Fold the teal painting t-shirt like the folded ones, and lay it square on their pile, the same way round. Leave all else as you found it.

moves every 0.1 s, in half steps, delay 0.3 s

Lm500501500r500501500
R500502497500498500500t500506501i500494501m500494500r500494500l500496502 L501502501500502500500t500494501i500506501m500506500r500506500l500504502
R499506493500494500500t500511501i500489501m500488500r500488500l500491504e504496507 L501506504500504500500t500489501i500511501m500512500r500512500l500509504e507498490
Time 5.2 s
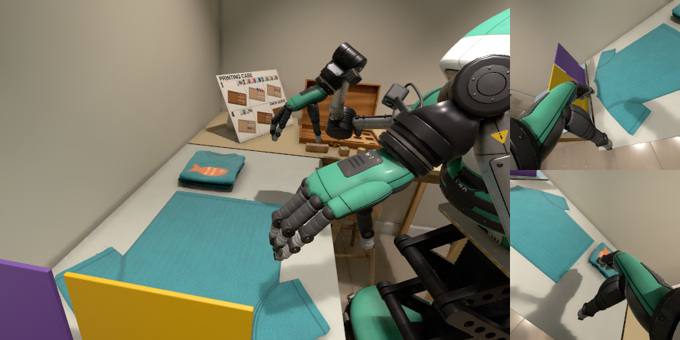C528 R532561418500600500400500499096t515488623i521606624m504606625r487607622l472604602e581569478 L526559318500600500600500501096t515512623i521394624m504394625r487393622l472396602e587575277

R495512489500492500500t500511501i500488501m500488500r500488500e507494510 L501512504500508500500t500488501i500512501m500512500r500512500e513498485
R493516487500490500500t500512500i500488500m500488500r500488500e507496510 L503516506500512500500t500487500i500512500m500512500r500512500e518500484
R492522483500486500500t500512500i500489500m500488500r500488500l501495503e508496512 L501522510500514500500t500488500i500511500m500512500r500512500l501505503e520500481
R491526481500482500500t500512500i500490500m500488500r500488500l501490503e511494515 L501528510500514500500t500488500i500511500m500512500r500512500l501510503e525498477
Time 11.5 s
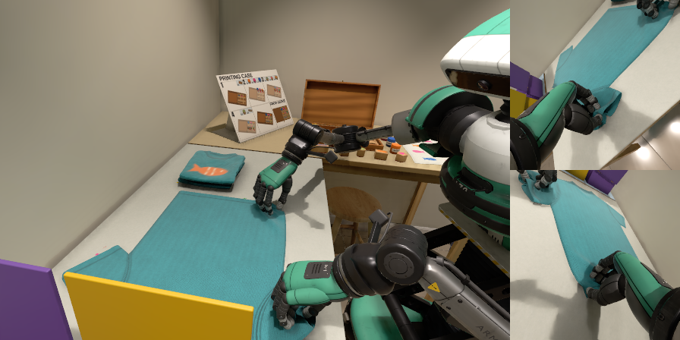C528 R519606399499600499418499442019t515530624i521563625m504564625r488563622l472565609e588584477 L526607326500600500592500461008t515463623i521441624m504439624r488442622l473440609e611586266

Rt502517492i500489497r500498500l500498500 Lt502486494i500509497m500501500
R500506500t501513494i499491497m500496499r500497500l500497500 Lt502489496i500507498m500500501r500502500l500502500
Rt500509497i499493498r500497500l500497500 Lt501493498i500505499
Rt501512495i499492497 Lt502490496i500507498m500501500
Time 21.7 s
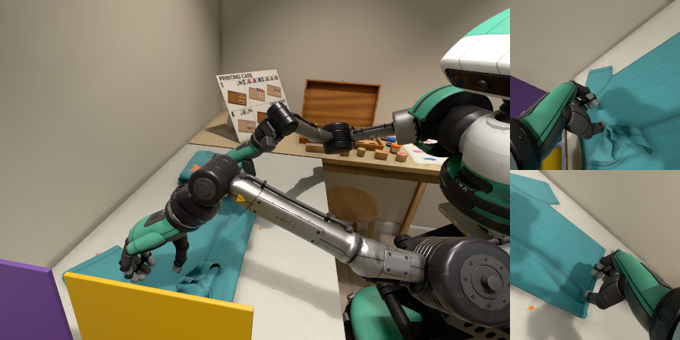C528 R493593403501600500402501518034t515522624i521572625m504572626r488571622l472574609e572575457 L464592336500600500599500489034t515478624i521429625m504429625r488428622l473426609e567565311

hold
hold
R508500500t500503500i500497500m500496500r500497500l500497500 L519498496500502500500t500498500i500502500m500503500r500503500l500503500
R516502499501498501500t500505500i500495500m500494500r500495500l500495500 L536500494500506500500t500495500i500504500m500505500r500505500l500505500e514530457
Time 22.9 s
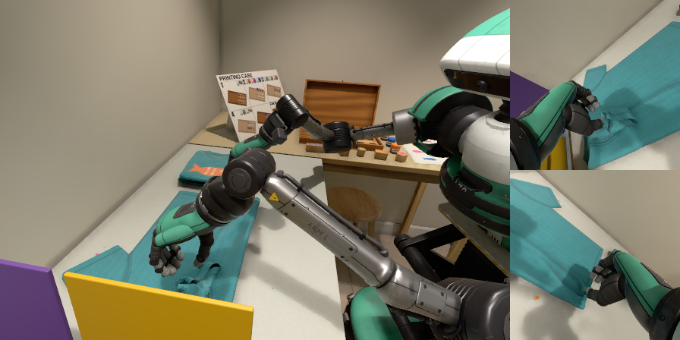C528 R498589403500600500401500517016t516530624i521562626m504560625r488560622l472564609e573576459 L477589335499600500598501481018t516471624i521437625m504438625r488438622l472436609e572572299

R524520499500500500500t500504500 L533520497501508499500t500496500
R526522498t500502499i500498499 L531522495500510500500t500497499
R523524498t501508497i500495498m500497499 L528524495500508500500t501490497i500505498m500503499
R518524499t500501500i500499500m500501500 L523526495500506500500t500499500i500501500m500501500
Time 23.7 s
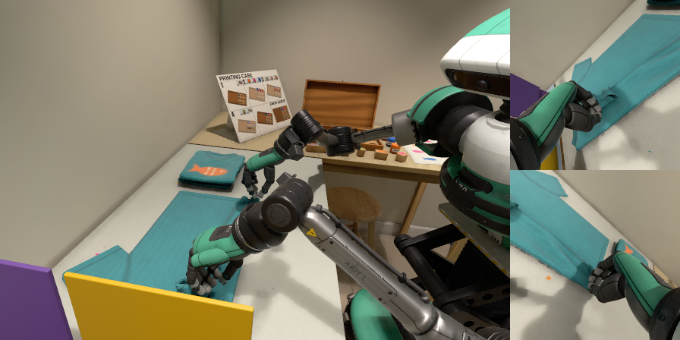C528 R508598403500600500401500517001t515539623i521554625m504556624r488557622l472559609e577581464 L490598333499600500595501470000t515460623i521445625m504445625r488443622l472441609e582581289

R489512502 L487512507
R489508502 L483508508500502500500
R486506502 L480504511
R483504502 L476502512500500500500
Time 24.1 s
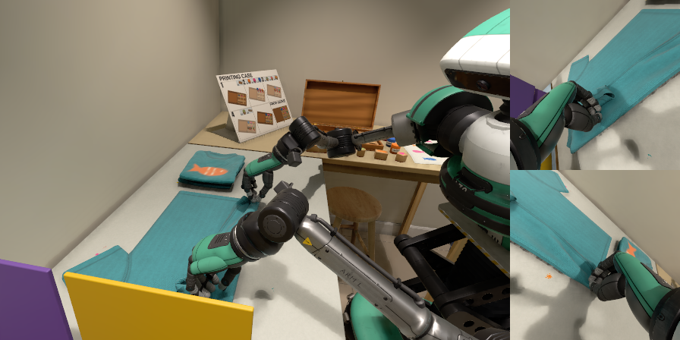C528 R507602403500600500401500517000t515542623i521555625m504555624r488557622l472559609e578583464 L489602334500600500595500470003t515462624i521444625m504444625r488443622l472441609e582583289

R482502501 L473502512
R483502502 L474502510
R486500502 L477500511
R486500502 L478498509500500503500
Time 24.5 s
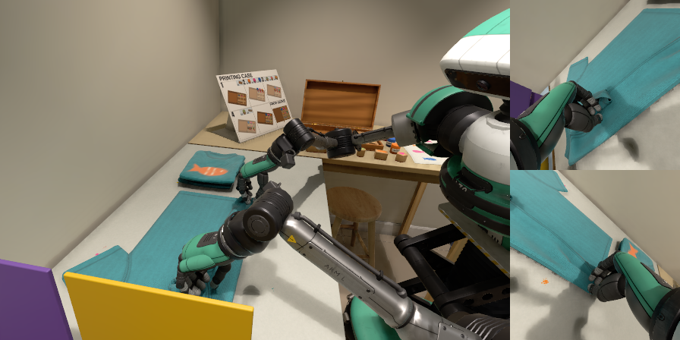C528 R503603403500600500401500517004t515538624i521556626m504556625r488557622l472559609e578583463 L484603336500600500595500469004t515463624i521444625m504443625r488443622l472441609e579582293

R484500501 L480498508501500504500
R483500502 L480500505501500504500
R484500504 L479500506503500506500
R487500504 L478500509501500507500
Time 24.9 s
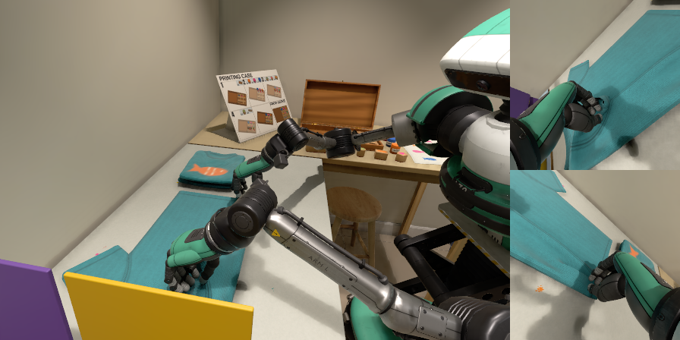C528 R500603404500600500401500517004t515537624i521556626m504556625r488557622l472559609e577582462 L479603339499600500595501469004t515463624i521444625m504443625r488443622l472441609e576580298

R489500502 L477498508501500507500
R489500502 L480498508503500506500
L489500502
hold
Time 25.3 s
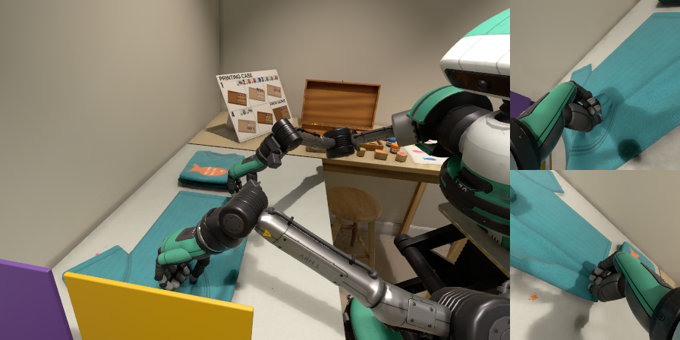C528 R496604405500600500401500517004t515537624i521556626m504556625r488557622l472559609e576581461 L474603340495600501595505469004t515463624i521444625m504443625r488443622l472441609e574579301

R500498500
hold
hold
R504500499 L494498500500500503500
R508500500 L492496500500500506500
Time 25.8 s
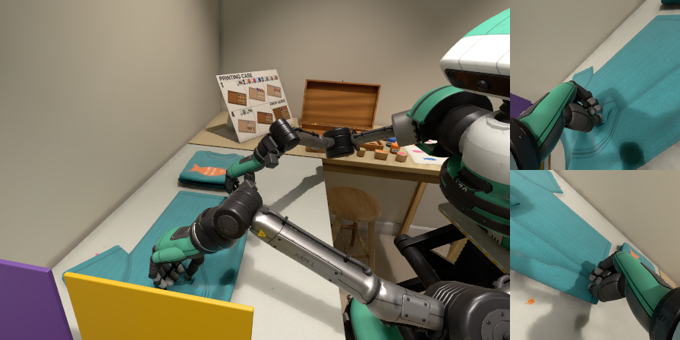C528 R495604405500600500401500517004t515537624i521556626m504556625r488557622l472559609e576581460 L471603341494600503595507469004t515463624i521444625m504443625r488443622l472441609e573578302

R511500500 L489496500500498506500
R513498499 L486496500501498504500
R511498498 L484496501503500506500
R511500498500502500500e501496507 L484496501501500507500
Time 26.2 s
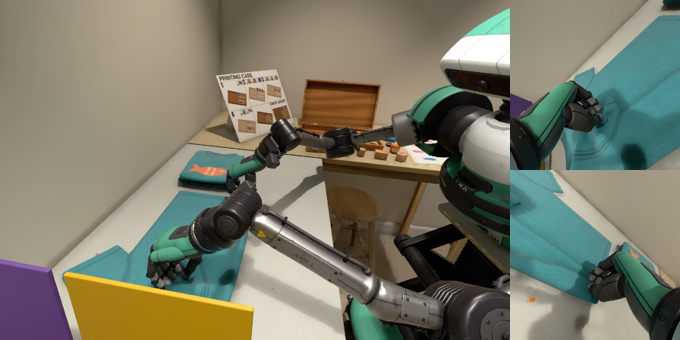C528 R496604405500600500401500517004t515537624i521556626m504556625r488557622l472559609e576581461 L470603341491600503595509469004t515463624i521444625m504443625r488443622l472441609e573578303

R514500498 L483500499501500507500
R514498498 L482500501501500507500
R517500498 L482500501503500509500
R519498496 L479498501503500509500
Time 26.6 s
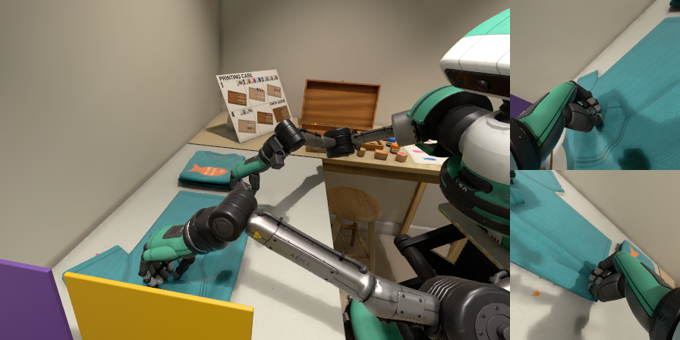C528 R499604404499600500402499517004t515537624i521556626m504556625r488557622l472559609e577582462 L466603341487599503594513470004t515463624i521444625m504443625r488443622l472441609e573577304

R517498498 L477500502501500507500
R517498498 L479498504501500507500
R514500498 L481498504503500506500
R513500496 L483498502503500506500
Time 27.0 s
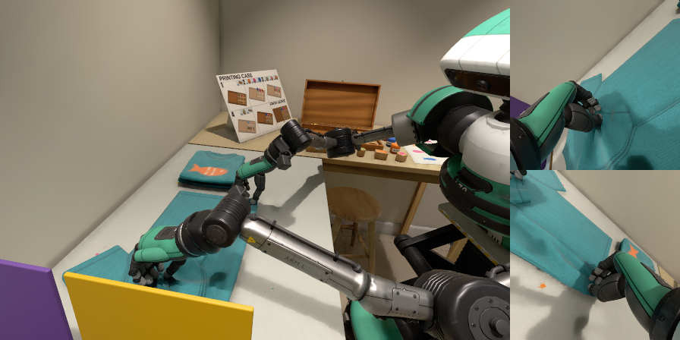C528 R502604404499600500402499517004t515537624i521556626m504556625r488557622l472559609e578582463 L461603341482598505594519470004t515463624i521444625m504443625r488443622l472441609e572577306

R510498499 L486498500501500507500
R507498499 L489494500501500507500
R506498500 L490488501
R504498499 L493482501503500503500
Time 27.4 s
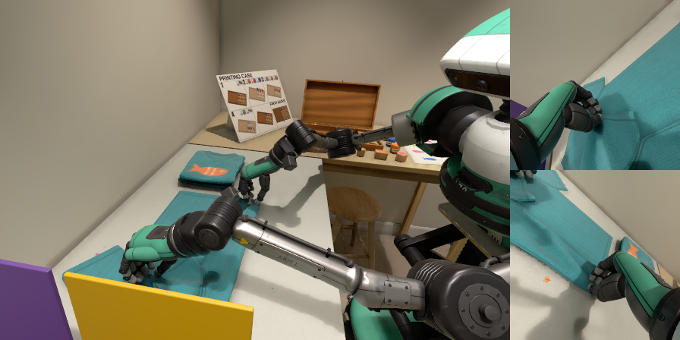C528 R505604403500600500402500517004t515537624i521556626m504556625r488557622l472559609e578583464 L457602342477597507593524470004t515463624i521444625m504443625r488443622l472441609e570575309

R503498500 L494480500
R503498500 L496484498500500503500
L499490501
hold
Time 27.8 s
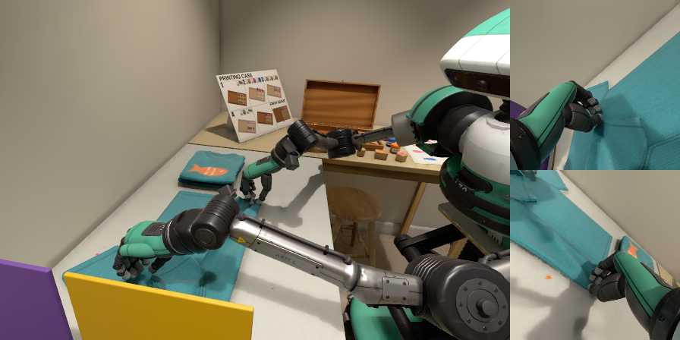C528 R506603403500600500402500517004t515537624i521556626m504556625r488557622l472559609e579583464 L455600342474596508592527471004t515463624i521444625m504443625r488443622l472441609e570573310

L500498500
hold
R501498499 L501498499
R501494499 L514492492499498496500
R501488499 L526486484497494491500
R501486499 L533486480498494489500
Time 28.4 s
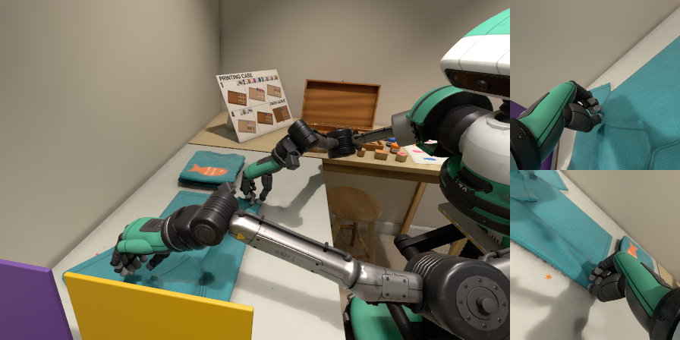C528 R506603403500600500402500517004t515537624i521556626m504556625r488557622l472559609e579583464 L454598342474596508591528471004t515463624i521444625m504443625r488443622l472441609e569573310

R503486500 L535488479498494489500
R501488501499500499500 L532490478498494489500e508500471
R501488501 L532494478499494487500
R500486500 L535498479498494486500
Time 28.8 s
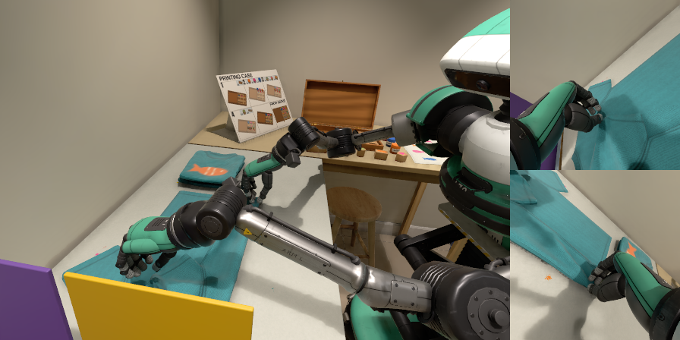C528 R506601403500600500402500517004t515537624i521556626m504556625r488557622l472559609e578582464 L459596339478597506594522473004t515463624i521444625m504443625r488443622l472441609e571574306

R499484499 L537500479496494487500
R497484500 L539504477496494487500
R494482500 L540508476498494486500
R492482500 L537510479499494487500
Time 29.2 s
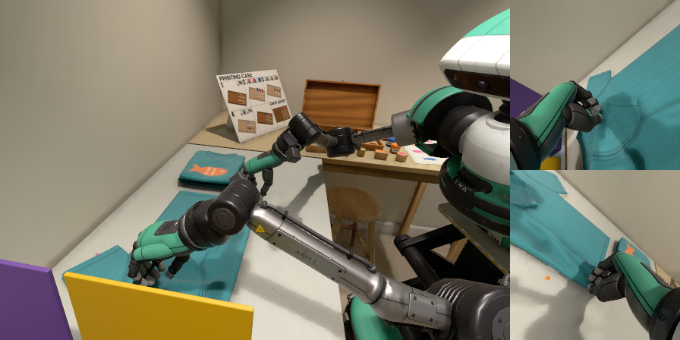C528 R507599403500600500402500517004t515537624i521556626m504556625r488557622l472559609e578582464 L466595334487599503596514477004t515463624i521444625m504443625r488443622l472441609e573575300

R489484500 L536512483499496487500
R487482498 L527514488
R487482498 L519516494499498496500
R486486500 L511520495
